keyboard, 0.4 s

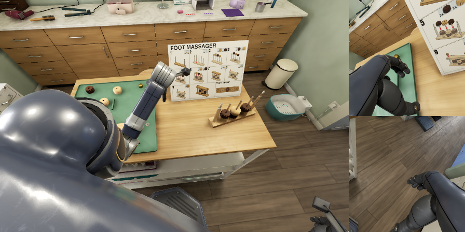R 409 558 -50, -19 98 -8, 91 21 35, 96, tips 15 -12 123, 21 106 124, 4 106 125, -13 107 122, -28 104 102. L -66 510 481, 1 100 0, 40 0 -92, 62, tips 15 -8 124, 24 -85 125, 7 -86 125, -10 -40 66, -21 -39 59. Base. Head 33 56. Camera 1497, 0 83 56, 100 0 0

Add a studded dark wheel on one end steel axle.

L> a94 f5 s13 q8
